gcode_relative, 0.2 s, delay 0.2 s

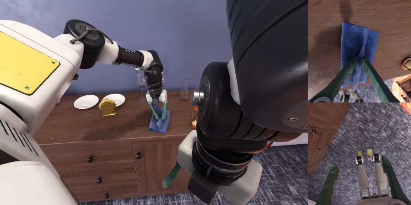R 348 66 1057, 0 0 -100, 0 -100 0, 124. L 703 427 827, 8 -16 -98, 48 -86 18, 14. Camera 204 56 1392, 61 51 -60, 64 -77 0

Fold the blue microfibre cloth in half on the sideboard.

T2 G91 G1 X4.0 Y-6.2 Z2.2 A0.0 B0.0 C0.0 S24.0
